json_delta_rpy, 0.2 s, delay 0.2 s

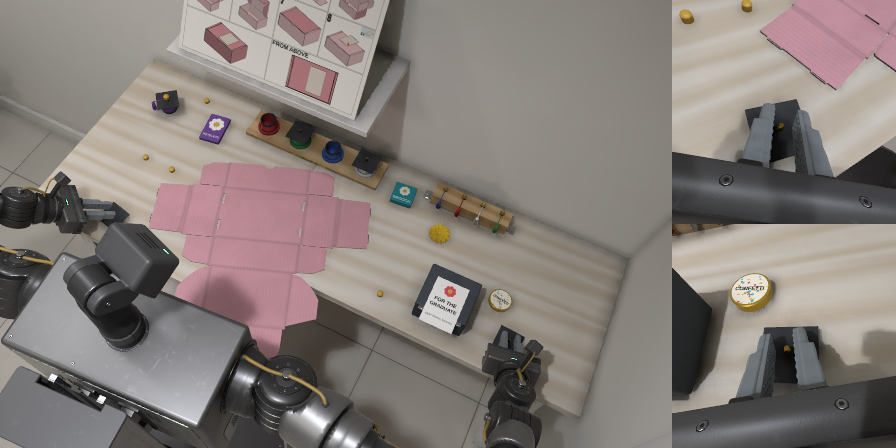R 432 -633 813, 82 6 -57, 7 -100 0, 19. L 371 358 819, 58 -53 -62, -67 -74 0, 19. Camera -146 -412 2138, 46 16 -87, 38 -93 3

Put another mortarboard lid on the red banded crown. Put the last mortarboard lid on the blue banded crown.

{"right": {"position": {"x": 0.1, "y": 0.1, "z": -2.2}}, "left": {"position": {"x": 0.3, "y": -0.4, "z": -4.9}}}
